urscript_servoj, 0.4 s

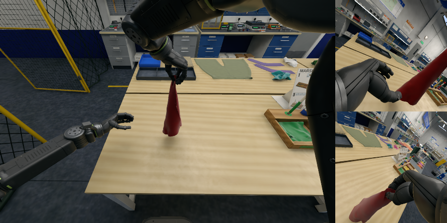R joints 148 -14 -145 77 135 -81 121, 529 -22 407, 9 3 -100, 34 -94 0, 0, tips 13 38 102, 17 46 105, 3 47 104, -10 42 102, -23 44 92. L joints 21 65 -42 108 150 -19 -8, 494 172 208, 0 -98 -21, -100 0 0, 44, tips 12 -11 104, 17 -67 105, 3 -67 105, -11 -68 102, -23 -69 91. Torso joints 764. Base. Head 0 45. Camera 135 2 637, 71 0 -71, 0 -100 0
servoj([2.5845, -0.2493, -2.5357, 1.3486, 2.3579, -1.4056, 2.1156]) # right
rq_move(255) # right
set_thumb([0.013, 0.038, 0.102]) # right
set_index([0.017, 0.046, 0.105]) # right
set_middle([0.003, 0.047, 0.104]) # right
set_ring([-0.010, 0.042, 0.102]) # right
set_little([-0.023, 0.044, 0.092]) # right
servoj([0.3673, 1.1394, -0.7293, 1.8822, 2.6150, -0.3274, -0.1483]) # left
rq_move(116) # left
set_thumb([0.012, -0.011, 0.104]) # left
set_index([0.017, -0.067, 0.105]) # left
set_middle([0.003, -0.067, 0.105]) # left
set_ring([-0.011, -0.068, 0.102]) # left
set_little([-0.023, -0.069, 0.091]) # left
set_torso([0.764])
set_base([0.000, 0.000, 0.0000])
set_head([-0.0007, 0.7855])

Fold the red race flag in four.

servoj([2.6360, -0.1163, -2.4556, 1.5416, 2.2080, -1.2250, 2.1230]) # right
set_thumb([0.014, 0.043, 0.100]) # right
set_index([0.018, 0.042, 0.104]) # right
set_middle([0.003, 0.045, 0.103]) # right
set_ring([-0.010, 0.043, 0.102]) # right
set_little([-0.023, 0.045, 0.092]) # right
servoj([0.3684, 1.1390, -0.7309, 1.8827, 2.6139, -0.3262, -0.1476]) # left
rq_move(117) # left
